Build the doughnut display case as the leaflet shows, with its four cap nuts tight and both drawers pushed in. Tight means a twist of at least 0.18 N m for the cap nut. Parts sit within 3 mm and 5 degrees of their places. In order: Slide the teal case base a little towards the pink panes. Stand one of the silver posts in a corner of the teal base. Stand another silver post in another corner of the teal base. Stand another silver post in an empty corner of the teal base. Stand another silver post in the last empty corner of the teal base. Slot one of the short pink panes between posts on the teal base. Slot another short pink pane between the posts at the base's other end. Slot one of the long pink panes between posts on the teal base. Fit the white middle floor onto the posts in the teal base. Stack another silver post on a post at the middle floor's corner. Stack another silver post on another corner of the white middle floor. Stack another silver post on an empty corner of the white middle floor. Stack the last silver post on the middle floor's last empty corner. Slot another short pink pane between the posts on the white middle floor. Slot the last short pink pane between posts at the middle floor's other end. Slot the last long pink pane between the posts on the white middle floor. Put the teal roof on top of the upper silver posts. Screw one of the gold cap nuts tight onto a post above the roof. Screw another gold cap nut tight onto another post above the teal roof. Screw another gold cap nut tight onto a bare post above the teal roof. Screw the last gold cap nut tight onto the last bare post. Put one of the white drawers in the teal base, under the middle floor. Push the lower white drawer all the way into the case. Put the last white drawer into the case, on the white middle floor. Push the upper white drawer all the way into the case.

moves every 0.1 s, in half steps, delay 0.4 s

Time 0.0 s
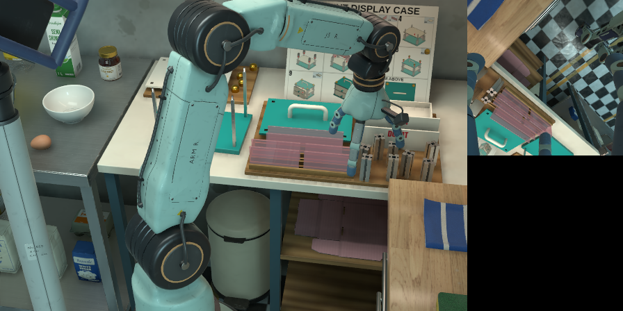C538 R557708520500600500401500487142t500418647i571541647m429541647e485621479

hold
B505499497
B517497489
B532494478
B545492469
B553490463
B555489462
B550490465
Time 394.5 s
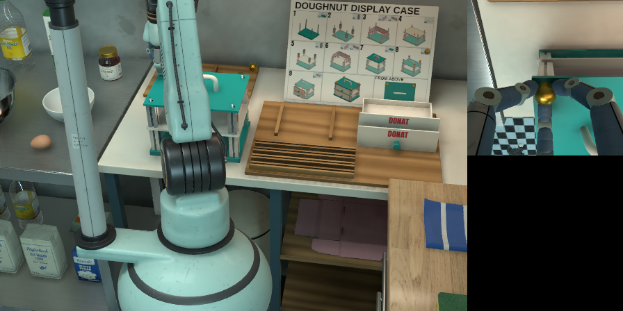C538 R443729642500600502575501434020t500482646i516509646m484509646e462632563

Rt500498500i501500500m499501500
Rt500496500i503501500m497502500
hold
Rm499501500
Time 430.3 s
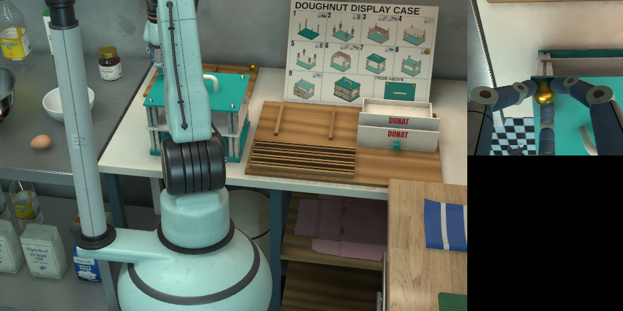C538 R443729642500600502575501434023t500480645i518506646m485512645e462632563

R500500500500472500500
R500502500500448500500m499500500
R500502502500438500500i500501500
R500502502500436500500
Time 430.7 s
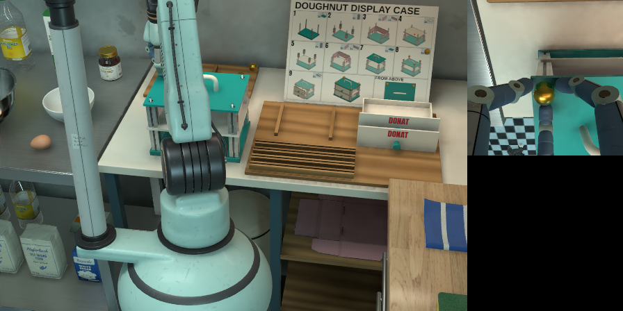C538 R443729642500600502576501435032t500476646i521511647m480513646e462632563

R500502502500436500500
R502502500500436500500
R502502500500436500500m499501501
R502502502500436500500
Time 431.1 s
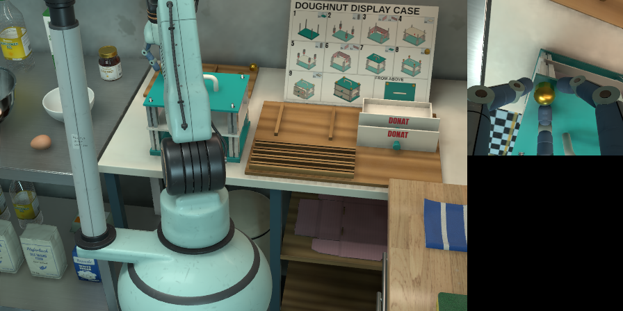C538 R443729642499600502596501472033t500475647i521512647m479512646e462632563

R500502502500436500500
R500502502500444500500m499502501
R500502502500466500500m499503501
hold
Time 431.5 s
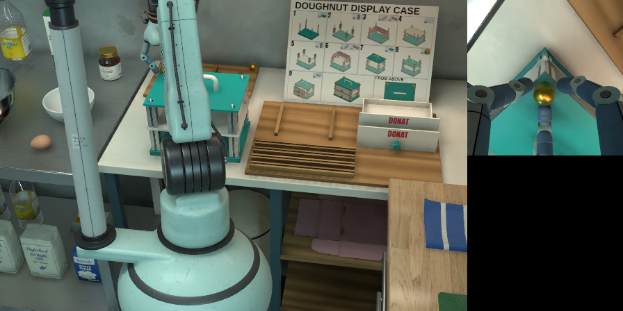C538 R443729642499600501598501520033t500475647i521513647m479511646e463632564

Rm498503501
R500502502502500502500m498504501
hold
hold
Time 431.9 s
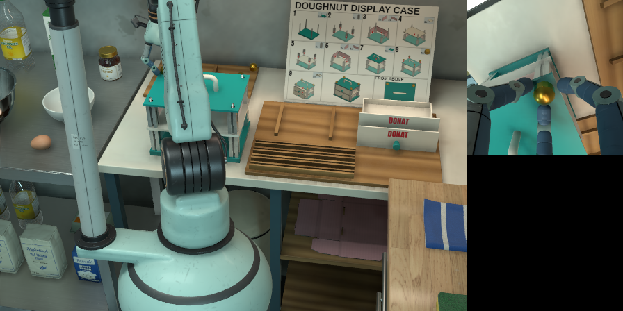C538 R443729642499600500589501546033t500475647i521513647m479511646e463632564

Rt500507500i494496500m505499501
Rt500512500i490494500m509495501
Ri493496500m510495500
Rt500499499i495497499m505497499
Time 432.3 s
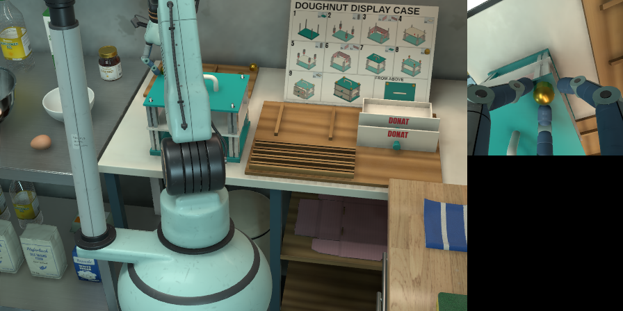C538 R443729642498600501589501546033t500475647i521513647m478512646e463632564

Rt500508496i493495496m506496496
Rt500517493i483489490m516491491
Rt500525488i474485482m525486484
Rt500527486i472484480m528485481
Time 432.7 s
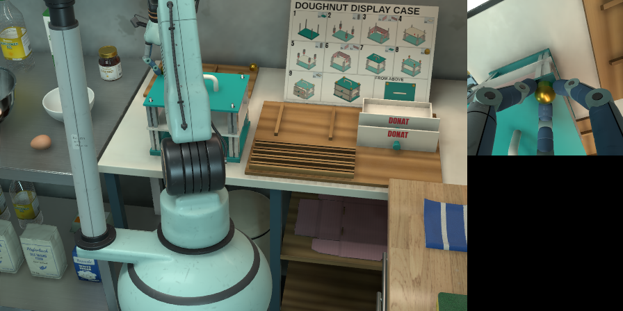C538 R443729642498600501589501546022t500479648i516510648m484509647e463632564

Rt500521488i475485482m524487484
Ri475486483m523489485
hold
hold
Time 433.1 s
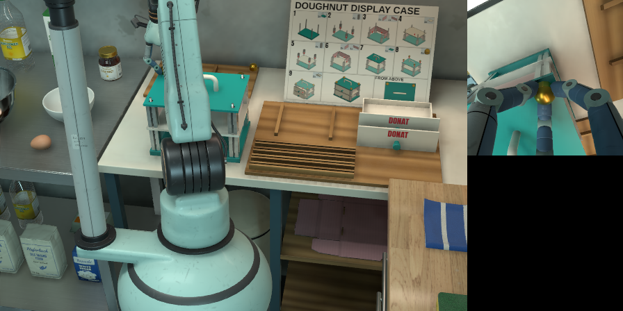C538 R443729642498600501589501546012t500485646i512507645m488506645e463632564

R500502504500506500500
R500502504500510500500
R500502502500512500500
R500502504500512500500
R500502504500514500500
R500502504500514500500
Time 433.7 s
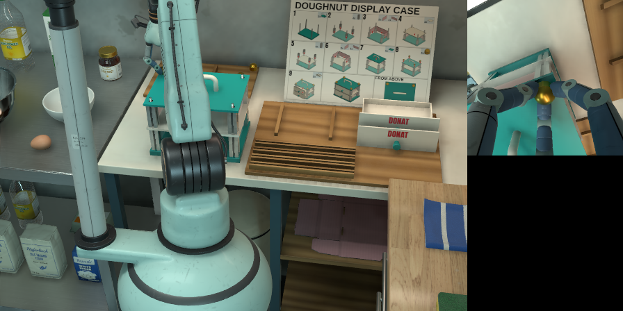C538 R443729642498600501590501545012t500485646i513507646m488506645e463632564

R500502504500512500500
R498502504500512500500i473488482m521488485
R498502504500510500500
R500502504500508500500
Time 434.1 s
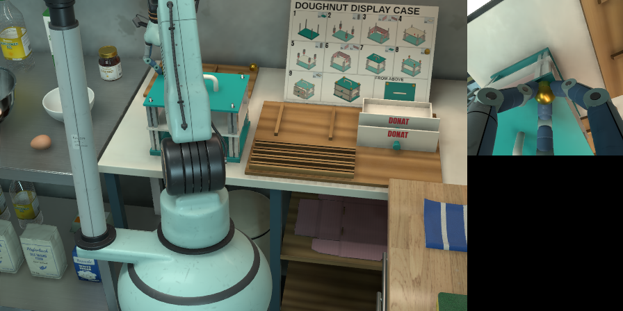C538 R443729642499600501593501537012t500485646i514506646m489507645e463632564

R500502504500506502500
R500502504500506502500
R500502504500508500500i472489482m520486485
hold
